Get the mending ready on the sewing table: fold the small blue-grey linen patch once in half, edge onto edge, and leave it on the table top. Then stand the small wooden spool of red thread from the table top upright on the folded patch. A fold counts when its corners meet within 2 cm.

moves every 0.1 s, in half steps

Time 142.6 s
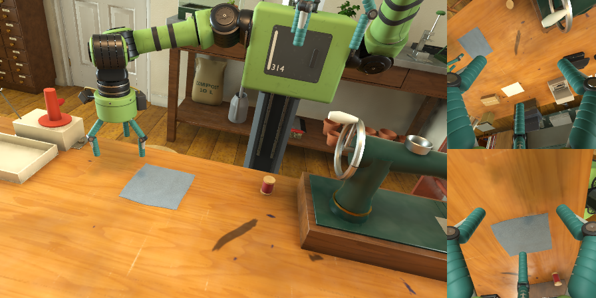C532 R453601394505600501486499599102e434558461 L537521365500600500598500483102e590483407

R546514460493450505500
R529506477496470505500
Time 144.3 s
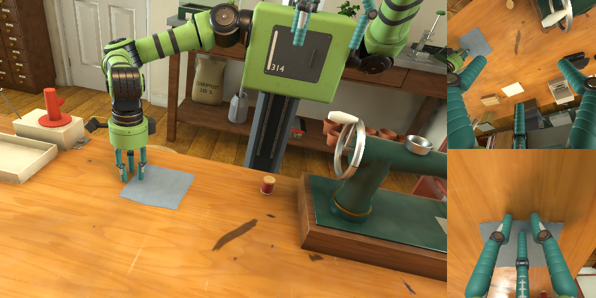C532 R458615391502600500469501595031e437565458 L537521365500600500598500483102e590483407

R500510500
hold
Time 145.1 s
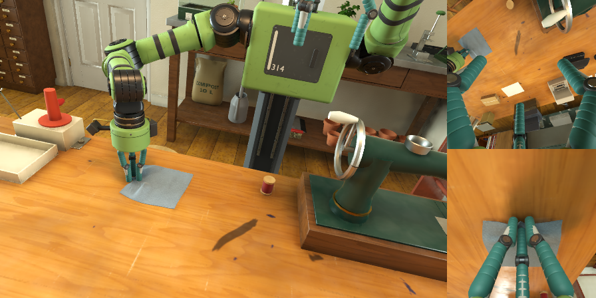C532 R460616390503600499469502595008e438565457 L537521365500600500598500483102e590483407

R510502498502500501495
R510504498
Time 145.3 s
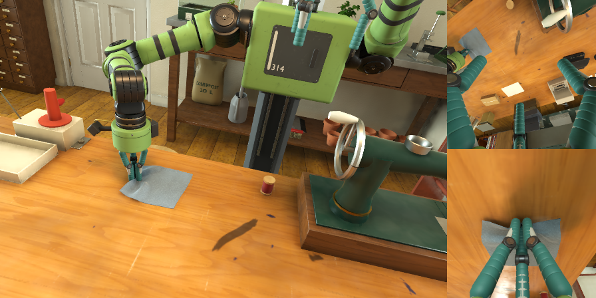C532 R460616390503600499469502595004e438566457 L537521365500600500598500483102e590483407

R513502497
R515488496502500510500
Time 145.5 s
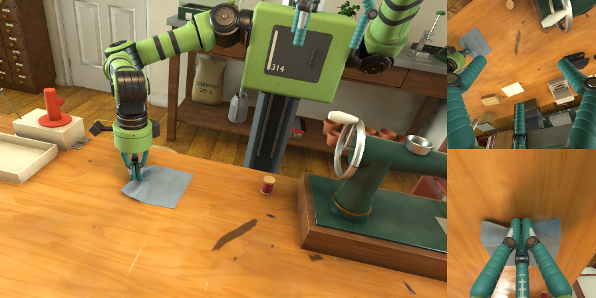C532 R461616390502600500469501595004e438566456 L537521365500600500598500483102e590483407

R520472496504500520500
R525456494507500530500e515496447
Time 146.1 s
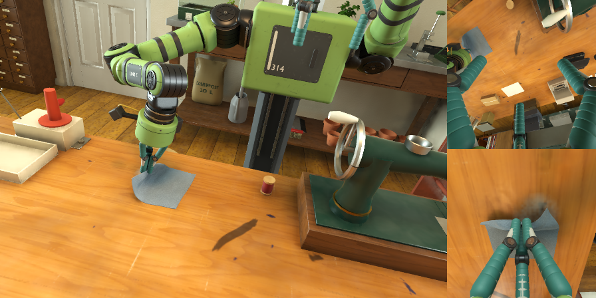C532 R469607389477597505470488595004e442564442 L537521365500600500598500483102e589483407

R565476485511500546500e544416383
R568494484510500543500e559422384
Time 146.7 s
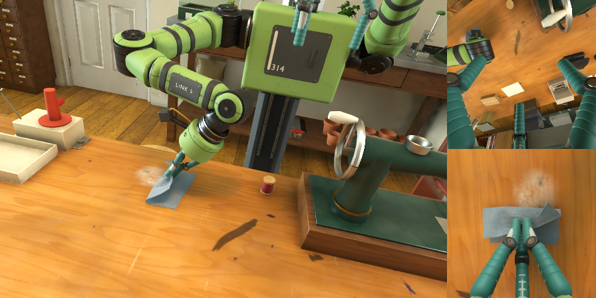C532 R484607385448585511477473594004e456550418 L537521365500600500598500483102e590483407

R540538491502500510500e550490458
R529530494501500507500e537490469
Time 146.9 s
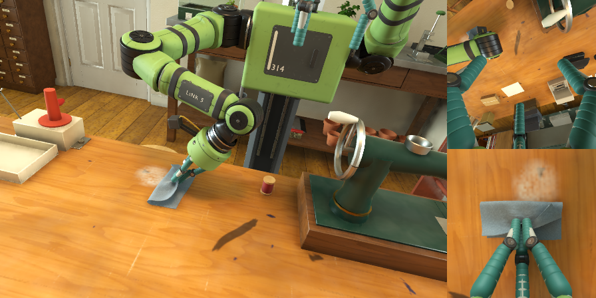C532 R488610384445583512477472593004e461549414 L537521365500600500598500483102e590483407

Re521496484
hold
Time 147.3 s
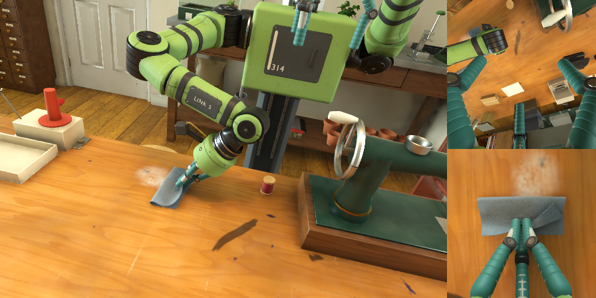C532 R490612384444582512478471593004e464548412 L537521365500600500598500483102e590483407

hold
hold
hold
R500500500
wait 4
R504496500500500500510
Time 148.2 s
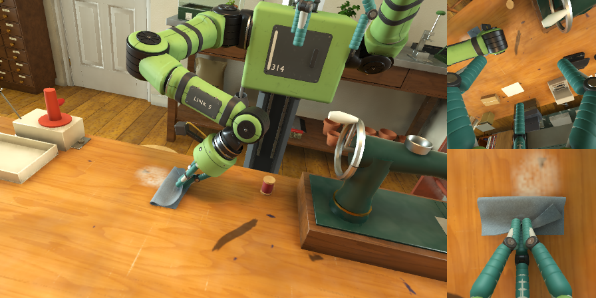C532 R490612384444582512478471593004e464548412 L537521365500600500598500483102e590483407

R507492499500500500516e505484494
R513488497e512478488
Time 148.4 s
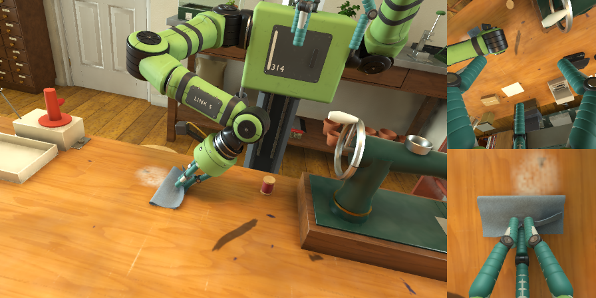C532 R490612384444582512478471593019e464548412 L537521365500600500598500483102e590483407

R518486495501500498505e516472486
R525480494499500493500e512468488
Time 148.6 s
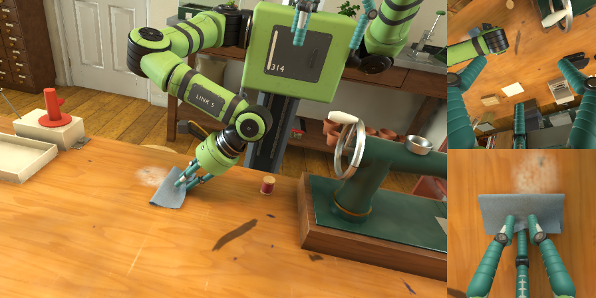C532 R491611384444582512478471593023e465546410 L537521365500600500598500483102e590483407

R529472492497500487503e506456492
R522460495494500477500e481444506
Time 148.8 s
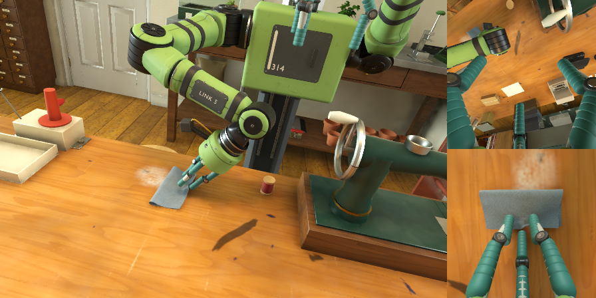C532 R494609383446583512477472593027e466543410 L537521365500600500598500483102e590483407

R515448496492500467505e460436527
R517442502492500458500e448444539
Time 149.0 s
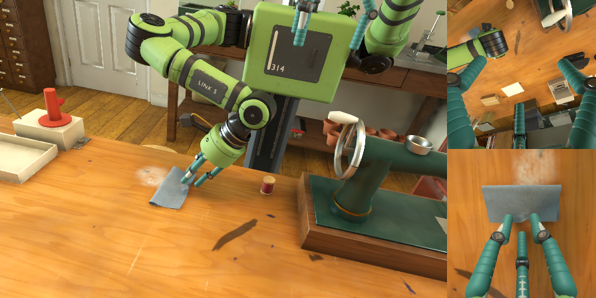C532 R495606383450586510476475594030e464538411 L537521365500600500598500483102e590483407

R529440505491500455509
R559448511492500458500
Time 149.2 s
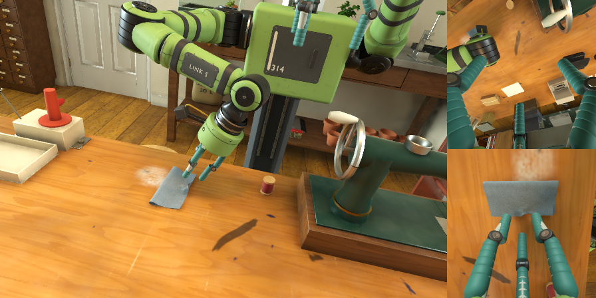C532 R497600383464593507472482594041e459534414 L537521365500600500598500483102e589483407

R589456514492500462508
R616470519493500468500
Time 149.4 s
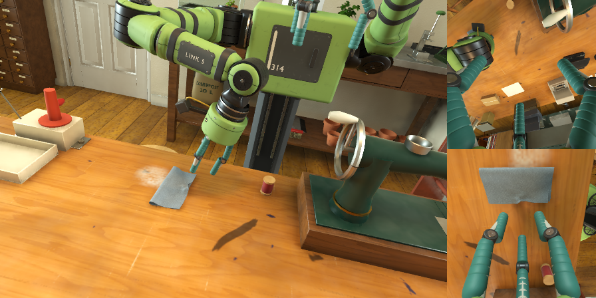C532 R503596384474596505471487595049e458533416 L537521365500600500598500483102e590483407

R631482520494500471508
R636498522495500473500e550508462
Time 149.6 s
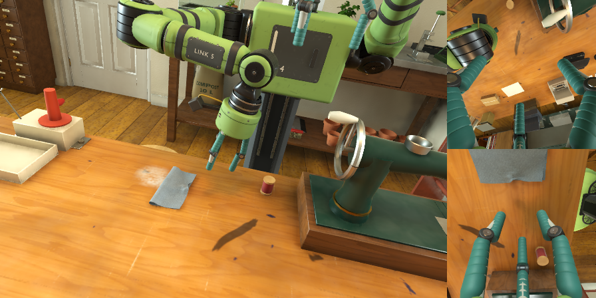C532 R510595385480598503470491595052e460533414 L537521365500600500598500483102e590483407

R636510522496500476505e558508459
R629520523495500478500e560518460
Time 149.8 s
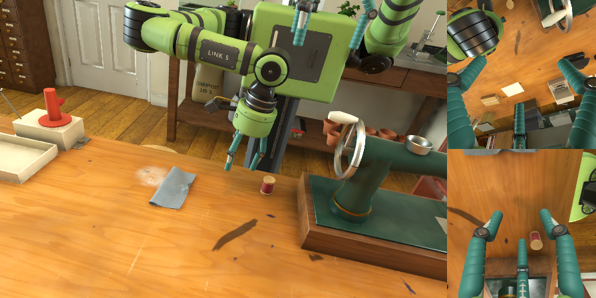C532 R524595387489599502469495595062e465533410 L537521365500600500598500483102e590483407

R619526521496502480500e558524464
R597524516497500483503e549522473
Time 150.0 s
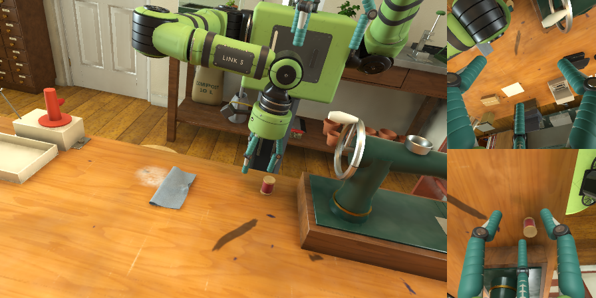C532 R534597389494600501469497595062e470535407 L537521365500600500598500483102e590483407

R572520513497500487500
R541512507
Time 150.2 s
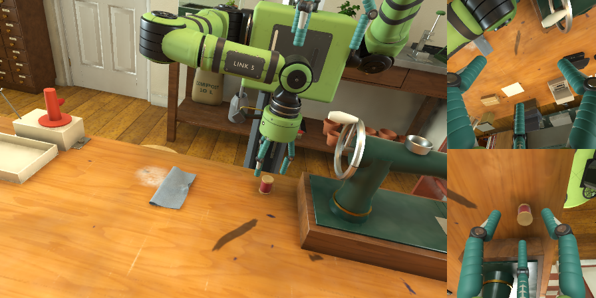C532 R539598390497600500469499595065e473537405 L537521365500600500598500483102e590483407

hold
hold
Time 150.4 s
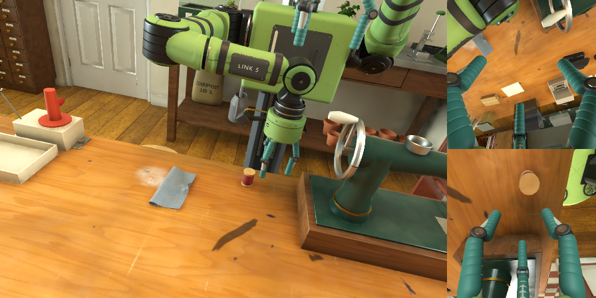C532 R543599391499600500469500595065e475537405 L537521365500600500598500483102e590483407

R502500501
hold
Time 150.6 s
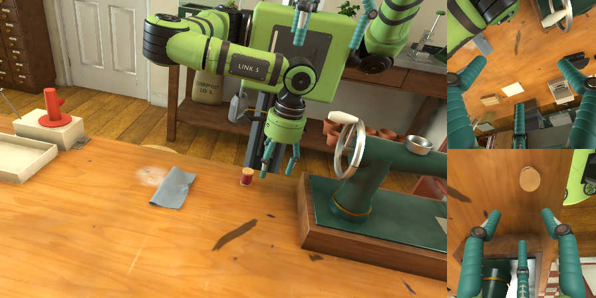C532 R543599391500600500469500595065e475537405 L537521365500600500598500483102e590483407

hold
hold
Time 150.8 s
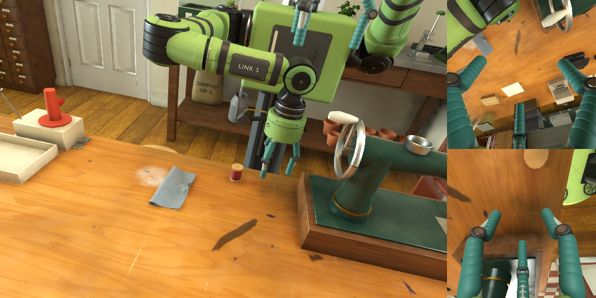C532 R543599391500600500469500595065e475537405 L537521365500600500598500483102e590483407

R488500505
R473502514
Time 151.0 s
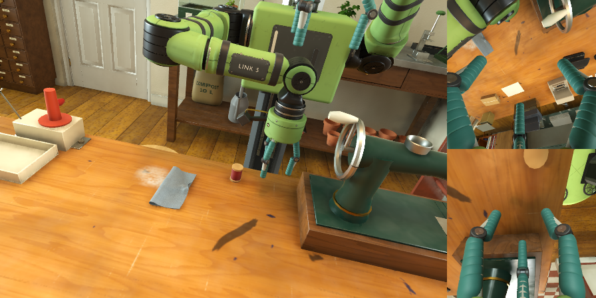C532 R543599391500600500469500595065e474537405 L537521365500600500598500483102e590483407

R450504525
R432508534500500500495
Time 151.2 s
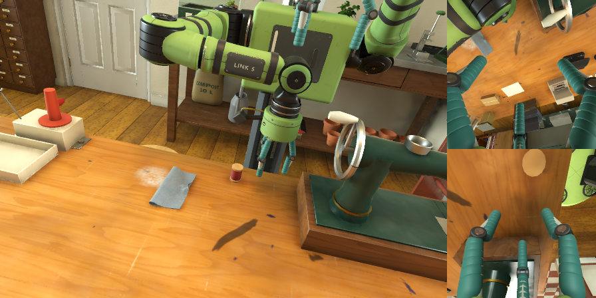C532 R540599393500600500469500595065e471537406 L537521365500600500598500483102e590483407

R429518536
R438530532500500500489
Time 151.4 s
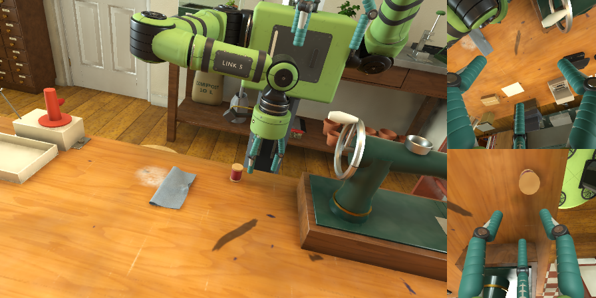C532 R534600395500600499469500595060e466538410 L537521365500600500598500483102e590483407

R460546523
R479556512502500501495
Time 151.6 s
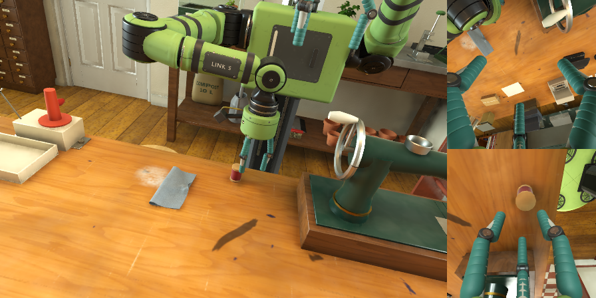C532 R530603398500600499469501595053e462540412 L537521365500600500598500483102e590483407

R494556504
R498548499
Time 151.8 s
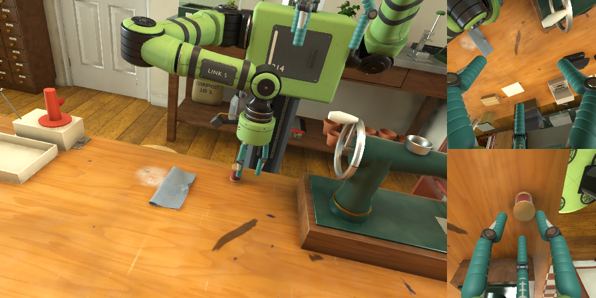C532 R529607398500600500469500595047e461542413 L537521365500600500598500483102e590483407

R500532500
hold
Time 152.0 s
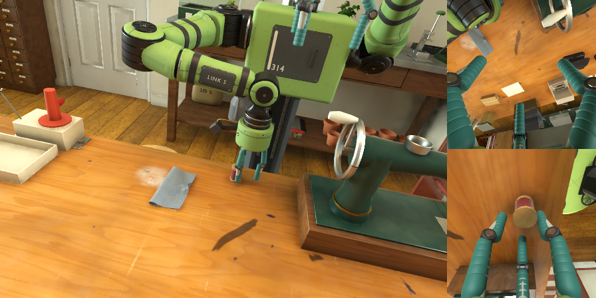C532 R529611398500600500469500595047e461544413 L537521365500600500598500483102e590483407

hold
hold
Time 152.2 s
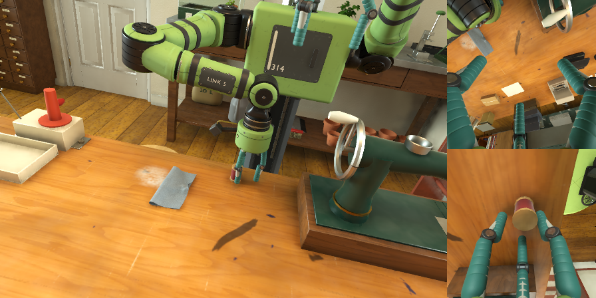C532 R529612398500600500469500595047e461545413 L537521365500600500598500483102e590483407

hold
R489500504500500500503
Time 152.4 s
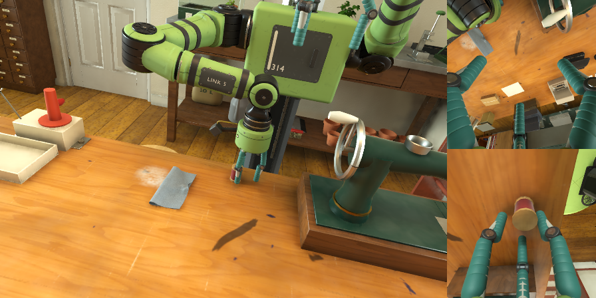C532 R529612398500600500469500595048e461545413 L537521365500600500598500483102e590483407

R480500510500500500506
R471500515
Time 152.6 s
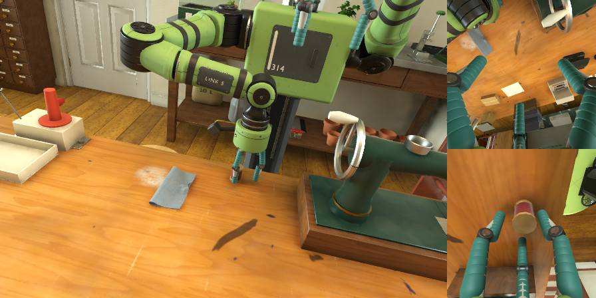C532 R527612399500600500469500595053e460545414 L537521365500600500598500483102e590483407

R471500515
R478500509
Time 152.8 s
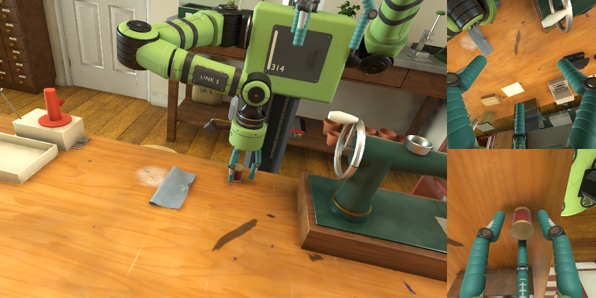C532 R525612400500600500469500595053e458544416 L537521365500600500598500483102e590483407

hold
hold
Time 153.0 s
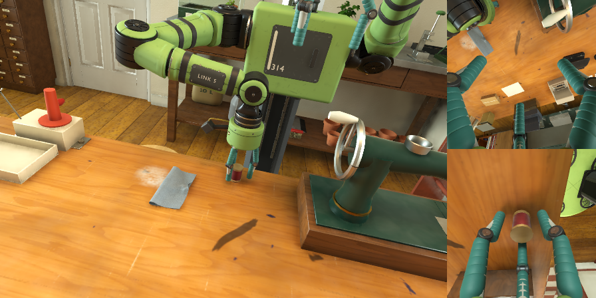C532 R524612400500600500469500595053e457544417 L537521365500600500598500483102e590483407

hold
R499500502500500500460
R499500502500500500460
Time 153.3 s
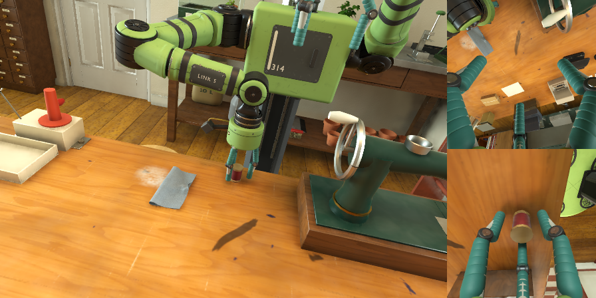C532 R524612400500600500469500595053e457544417 L537521365500600500598500483102e590483407

R500500500500500500460
R500500500500500500460
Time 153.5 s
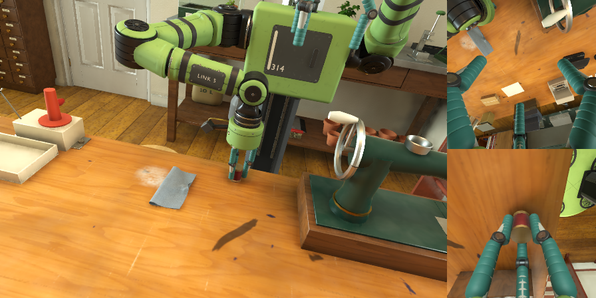C532 R523612401500600500469500595028e456544417 L537521365500600500598500483102e590483407

R500500500500500500490
R500500500500500500490
R500496500500500500490
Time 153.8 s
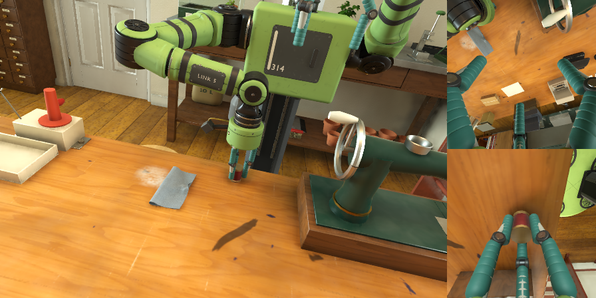C532 R524612401500600500469500595028e456544417 L537521365500600500598500483102e590483407

R495482497
R487462494
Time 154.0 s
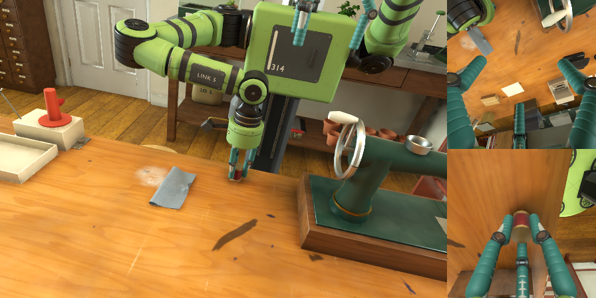C532 R523611400500600500469500595028e456544417 L537521365500600500598500483102e590483407

R469436487
R446422478
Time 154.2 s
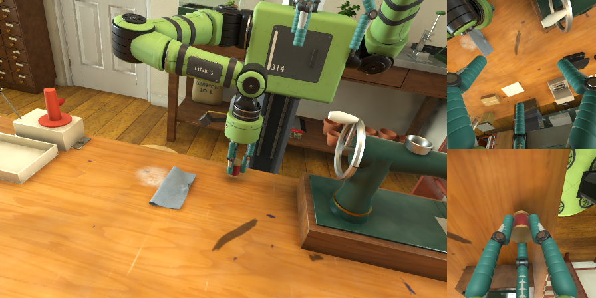C532 R522608400500600500469500595028e455542418 L537521365500600500598500483102e590483407

R416432468
R390456457e439472570
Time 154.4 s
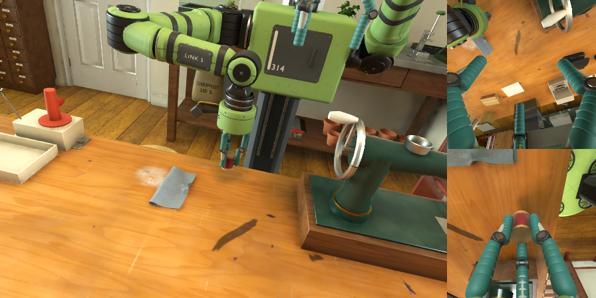C532 R514600397500600500469500595028e451538422 L537521365500600500598500483102e590483407

R373478449e441482576
R366494446e450490571
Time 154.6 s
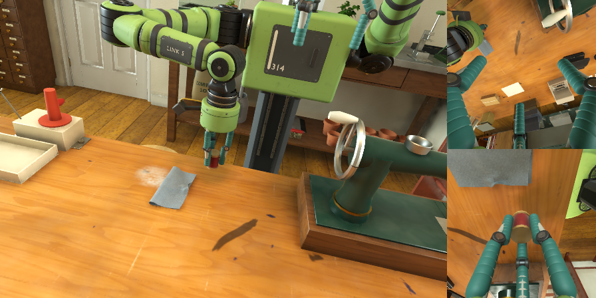C532 R504598392500600500469500595028e446536428 L537521365500600500598500483102e590482407

R372506448
R384518454
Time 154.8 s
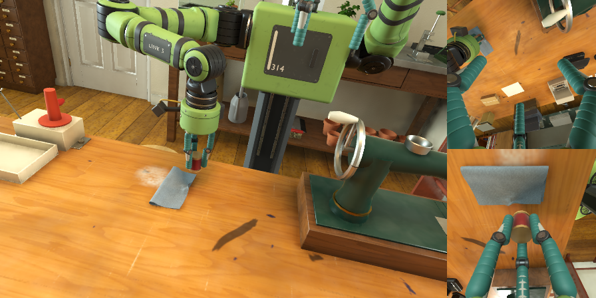C532 R494599388500600500469500595028e442536433 L537521365500600500598500483102e590483407

R417530468
R452538481
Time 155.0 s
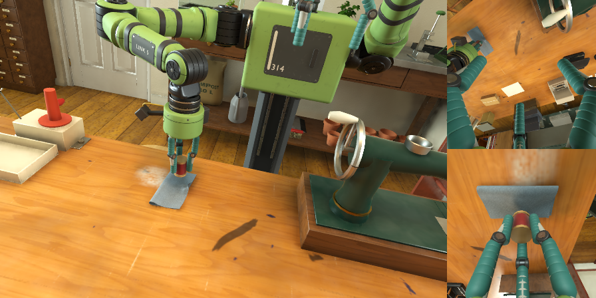C532 R488600386500600500469500595028e440537436 L537521365500600500598500483102e590483407

R479532492
hold
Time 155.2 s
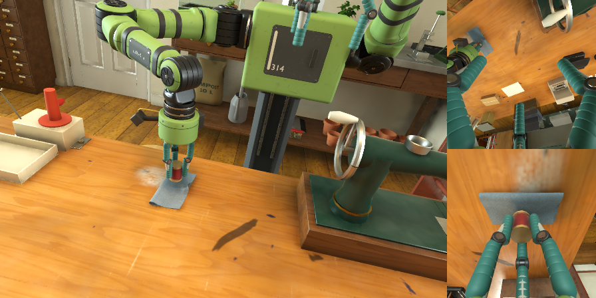C532 R485604385500600500469500595028e440538437 L537521365500600500598500483102e590483407

hold
hold
hold
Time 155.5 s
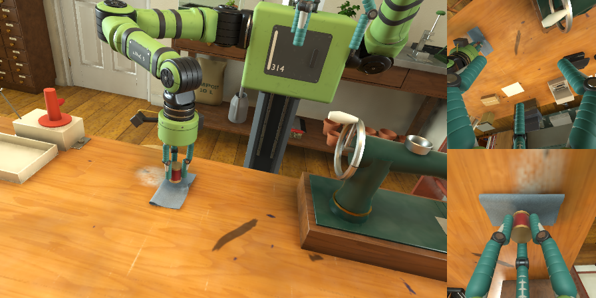C532 R485604385500600500469500595028e440539437 L537521365500600500598500483102e590483407

R502510501
R502518501
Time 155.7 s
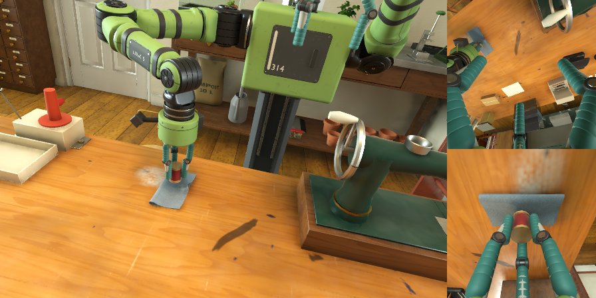C532 R485605385500600500469500595028e440539437 L537521365500600500598500483102e590483407

R502528501
R500530500
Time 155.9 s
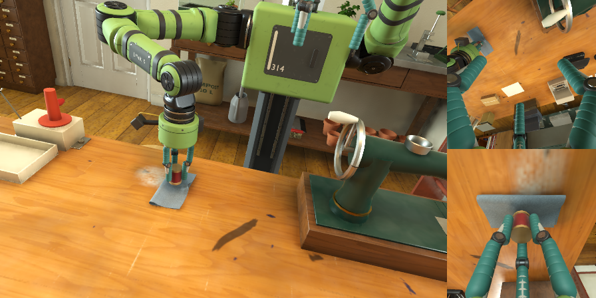C532 R485606385500600500469500595028e440540437 L537521365500600500598500483102e590483407

R500530500
R500528500
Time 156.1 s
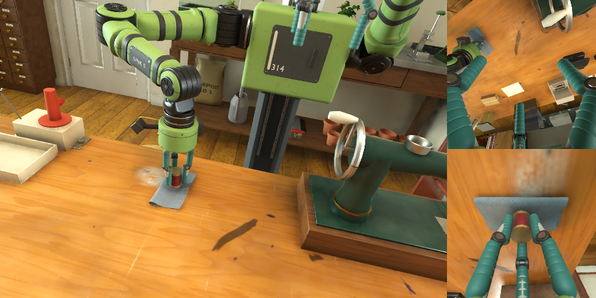C532 R485609385500600500469500595028e440541437 L537521365500600500598500483102e590483407

R501520498
hold
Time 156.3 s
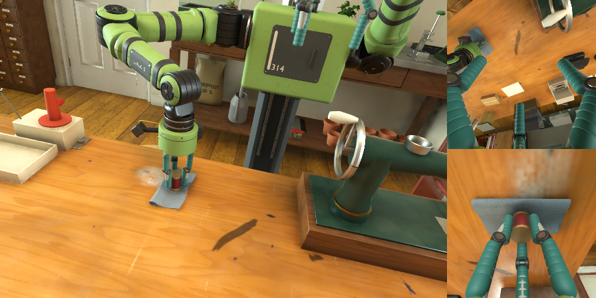C532 R486611385500600500469500595028e440542437 L537521365500600500598500483102e590483407

hold
hold
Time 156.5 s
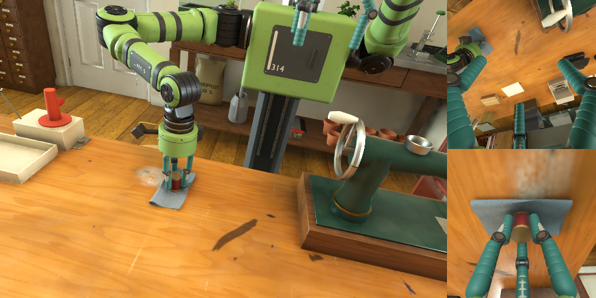C532 R486612385500600500469500595028e440542436 L537521365500600500598500483102e590483407

hold
R500500500500500500519
hold
